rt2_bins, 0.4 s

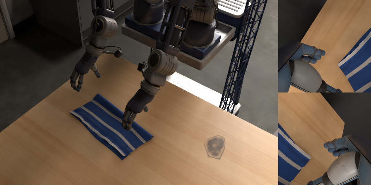R 739 -23 994, 0 0 -100, 99 -15 0, 81, tips 13 -11 103, 18 88 105, 3 89 105, -11 90 102. L 767 220 994, -1 0 -100, -99 15 1, 81, tips 13 11 103, 18 -88 105, 3 -90 105, -10 -90 102. Camera 1390 688 1910, -56 -41 -72, -60 80 1

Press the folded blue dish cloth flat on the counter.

1 128 128 128 128 128 128 0 128 128 128 128 128 128 128 128 128 128 128 128 128 128 128 128 128 128 0 128 128 128 128 128 128 128 128 128 128 128 128
